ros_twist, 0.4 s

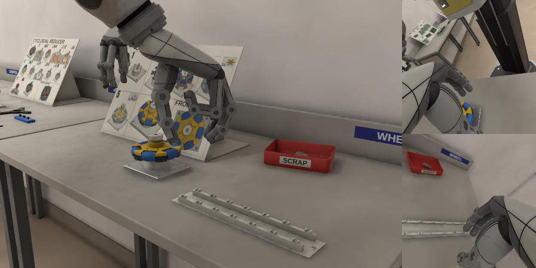R 449 -161 968, 0 0 -100, 98 -20 0, 38, tips 14 23 134, 25 78 136, 7 78 135, -11 44 71. L 435 279 992, -1 0 -100, 53 85 -1, 69, tips 12 -9 134, 26 -93 136, 7 -94 135, -11 -44 71. Camera 243 -661 1114, 39 88 -26, 91 -40 0

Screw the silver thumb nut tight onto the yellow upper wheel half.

finished: true
